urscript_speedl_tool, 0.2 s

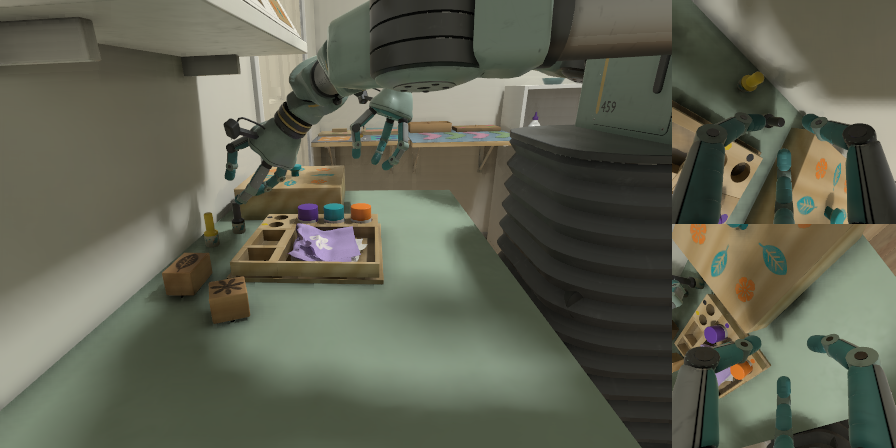R 76 142 784, -37 93 -10, 90 38 22, 60, tips 0 -38 147, 33 19 146, -33 19 146. L -179 166 664, -65 72 24, -68 -69 25, 48, tips 0 32 147, 28 -16 146, -28 -16 146. Base. Camera 261, -1 35 94, 100 3 0

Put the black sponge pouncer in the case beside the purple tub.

speedl(in_tool([0.000, 0.000, 0.000, 0.00, 0.00, 0.00]), a=5) # right
rq_move(147) # right
set_thumb([0.000, 0.000, 0.000]) # right
set_index([0.000, 0.000, 0.000]) # right
set_middle([0.000, 0.000, 0.000]) # right
speedl(in_tool([-0.003, -0.009, 0.071, 0.13, -0.02, -0.02]), a=5) # left
rq_move(184) # left
set_thumb([0.000, -0.025, 0.000]) # left
set_index([-0.016, 0.010, 0.000]) # left
set_middle([0.021, 0.010, 0.000]) # left
set_base([0.000, 0.000, 0.00])
